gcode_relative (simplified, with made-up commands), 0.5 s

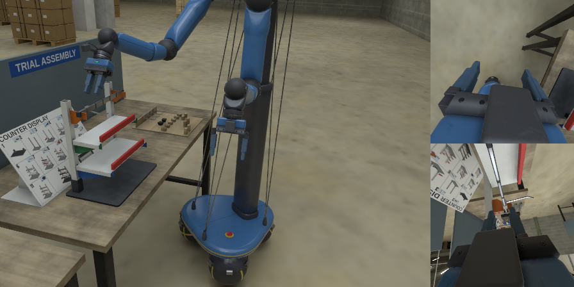R 715 78 1146, 43 42 -80, -69 72 1, 32. L 379 514 1007, 24 25 -94, 77 -64 3, 94. Base. Camera 963 1387 1537, -47 -77 -42, -86 50 4

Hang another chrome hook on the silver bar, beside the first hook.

T1 G91 G1 X-68.4 Y-96.9 Z23.9 A-1.8 B1.3 C0.2 S32.0
